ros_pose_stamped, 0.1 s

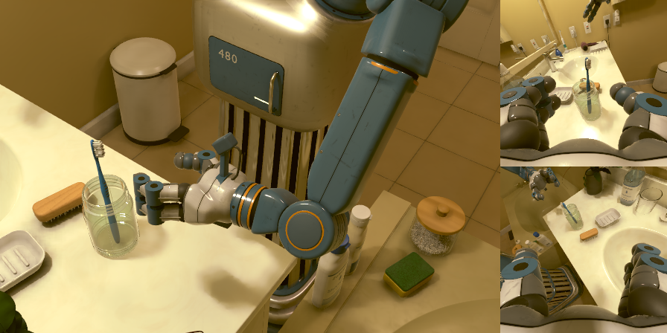R 505 -274 289, 35 74 -57, 77 -57 -27, 115, tips 0 -72 116, 15 70 117, -15 70 117. L 561 146 191, 12 -99 -11, -97 -10 -21, 66, tips 0 45 114, 15 -43 115, -15 -43 116. Camera 923 528 733, -58 -40 -71, -58 81 2
right_pose: {position: {x: 0.5054, y: -0.2738, z: 0.2895}, orientation: {x: -0.817, y: -0.344, z: -0.342, w: 0.310}}
right_gripper: {position: 0.1146}
right_thumb: {thumb_x: 0.0000, thumb_y: -0.0716, thumb_z: 0.1158}
right_index: {index_x: 0.0153, index_y: 0.0704, index_z: 0.1174}
right_middle: {middle_x: -0.0153, middle_y: 0.0704, middle_z: 0.1174}
left_pose: {position: {x: 0.5613, y: 0.1456, z: 0.1911}, orientation: {x: 0.503, y: -0.548, z: 0.544, w: 0.388}}
left_gripper: {position: 0.0656}
left_thumb: {thumb_x: 0.0000, thumb_y: 0.0450, thumb_z: 0.1137}
left_index: {index_x: 0.0153, index_y: -0.0435, index_z: 0.1151}
left_middle: {middle_x: -0.0152, middle_y: -0.0429, middle_z: 0.1155}

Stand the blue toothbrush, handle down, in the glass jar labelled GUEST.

right_pose: {position: {x: 0.5055, y: -0.2739, z: 0.2893}, orientation: {x: -0.817, y: -0.344, z: -0.343, w: 0.310}}
left_pose: {position: {x: 0.5601, y: 0.1567, z: 0.1997}, orientation: {x: 0.502, y: -0.548, z: 0.544, w: 0.390}}
left_gripper: {position: 0.0661}
left_thumb: {thumb_x: 0.0000, thumb_y: 0.0453, thumb_z: 0.1138}
left_index: {index_x: 0.0153, index_y: -0.0438, index_z: 0.1152}
left_middle: {middle_x: -0.0152, middle_y: -0.0440, middle_z: 0.1152}
